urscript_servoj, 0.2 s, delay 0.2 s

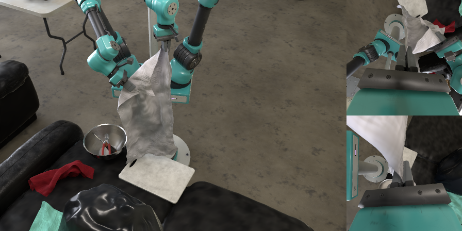R joints -24 19 108 32 46 -103, 496 -16 1124, 2 71 -70, 96 18 20, 3. L joints -38 6 97 -16 89 -112, 429 137 1307, 0 0 -100, 47 -88 0, 2. Camera 1647 305 2057, -72 -8 -69, -12 99 1
servoj([-0.4133, 0.3283, 1.8809, 0.5563, 0.8087, -1.7914]) # right
rq_move(248) # right
servoj([-0.6671, 0.1099, 1.6963, -0.2730, 1.5528, -1.9474]) # left
rq_move(250) # left

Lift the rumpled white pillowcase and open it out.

servoj([-0.3857, 0.3986, 1.7625, 0.6925, 0.6934, -2.1665]) # right
rq_move(255) # right
servoj([-0.6670, 0.1135, 1.6925, -0.2730, 1.5575, -1.5748]) # left
rq_move(255) # left
